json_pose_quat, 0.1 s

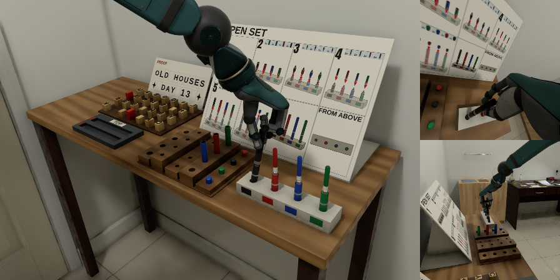R 673 -206 920, -10 4 -99, 93 -34 -10, 0, tips 6 40 124, 24 54 124, 6 45 68. Camera 322 -692 1257, 39 78 -48, 88 -48 -7
{"arm": {"position": [0.673, -0.206, 0.920], "rotation": [0.043, -0.819, -0.572, 0.029], "gripper": 0.000, "thumb": [0.006, 0.040, 0.124], "index": [0.024, 0.054, 0.124], "middle": [0.006, 0.045, 0.068]}}

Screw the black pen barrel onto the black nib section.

{"arm": {"position": [0.673, -0.206, 0.919], "rotation": [0.043, -0.818, -0.573, 0.028], "thumb": [0.017, 0.049, 0.122], "index": [0.020, 0.045, 0.122]}}
